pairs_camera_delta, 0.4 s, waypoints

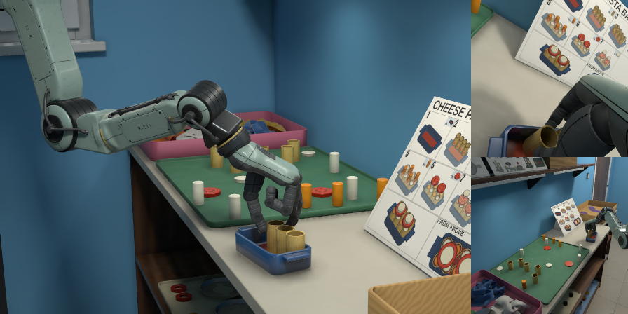R 75 124 1398, 4 97 22, 100 -2 -7, 15, tips 20 32 148, 20 79 150, 8 54 76, -13 51 68. Base. Camera 501, -2 -97 -23

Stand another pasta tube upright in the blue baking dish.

position x=-1 y=+0 z=+0 grip=+1 thumb thumb_x=+0 thumb_y=-1 thumb_z=+0 index index_x=+0 index_y=+1 index_z=+0 middle middle_x=+0 middle_y=+0 middle_z=+0 ring ring_x=+0 ring_y=-1 ring_z=+0
